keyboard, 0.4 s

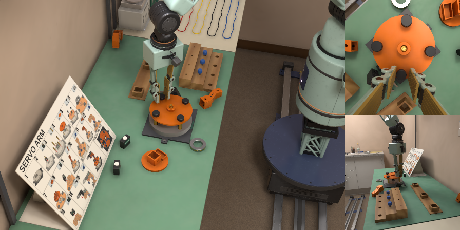R 4 1238 1353, -1 100 0, -86 -1 -51, 34. Base. Camera 1339, 3 71 71, 100 -4 0

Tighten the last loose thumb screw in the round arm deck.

> d1 f1 w1 q35
